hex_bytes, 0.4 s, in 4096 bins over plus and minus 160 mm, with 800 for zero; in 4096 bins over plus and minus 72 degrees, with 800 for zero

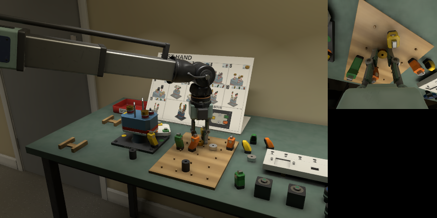R 113 427 850, 0 100 0, 100 0 5, 23. Base. Camera 456, -1 35 94, 100 2 0

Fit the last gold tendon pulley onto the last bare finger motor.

87B6C34B2800800800FEB800800800
